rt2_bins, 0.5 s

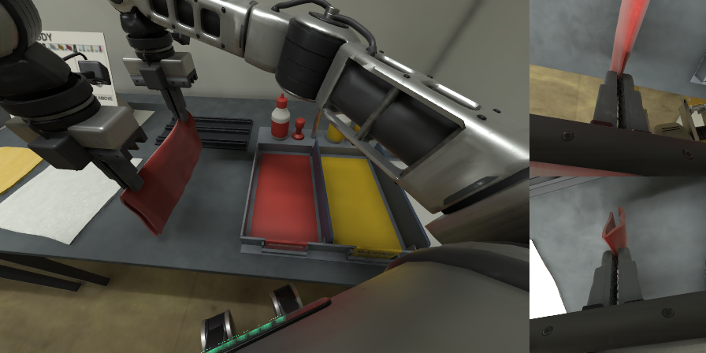R 535 29 983, 0 0 -100, -42 -91 0, 4. L 355 116 983, 0 0 -100, -42 -91 0, 4. Base. Head -20 50. Camera 112 -26 1211, 60 -22 -77, -34 -94 0

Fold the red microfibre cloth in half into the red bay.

0 128 128 128 128 128 128 248 128 128 128 128 128 128 249 128 128 128 128 128
